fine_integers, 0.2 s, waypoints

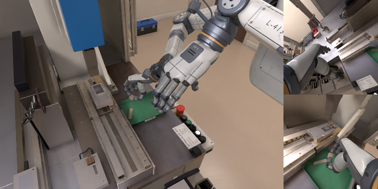R 451 -311 72, 34 9 -94, 39 -92 5, 8, tips 18 31 107, 18 62 108, 6 45 64, -10 43 57, -22 42 51. L 440 -49 305, 0 0 -100, -100 0 0, 96, tips 15 12 123, 21 -106 124, 4 -106 125, -13 -107 122, -28 -104 102. Camera 671 225 632, -32 -65 -68, -89 45 -1
45137,-31069,7235,-30076,-6277,-5588,786,1765,3062,10658,1777,6222,10802,626,4476,6355,-1042,4275,5672,-2166,4169,5142,43991,-4920,30499,22212,-22199,4,9600,1500,1197,12309,2112,-10565,12424,396,-10618,12530,-1257,-10690,12154,-2816,-10436,10223

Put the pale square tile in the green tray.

42655,-28652,4240,-29569,-8037,-4859,462,1765,3162,10458,1891,5822,10600,626,4476,6455,-1043,4174,5769,-2166,4169,5242,44006,-4922,30502,22215,-22201,6,9600,1500,1197,12309,2112,-10565,12424,396,-10618,12530,-1257,-10690,12154,-2816,-10436,10223
